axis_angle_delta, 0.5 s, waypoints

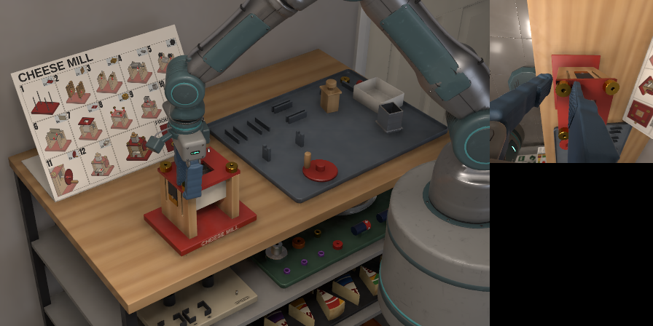R 401 428 154, 10 -2 -99, 97 -22 10, 33. Base. Camera -759 1073 1165, 67 -46 -59, -56 -83 1

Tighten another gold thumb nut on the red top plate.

position: 0.4 0.2 0.0; rotation: -0.01 0.01 1.00 12.0; gripper: 3.4
base: 0.0 0.0 0.0
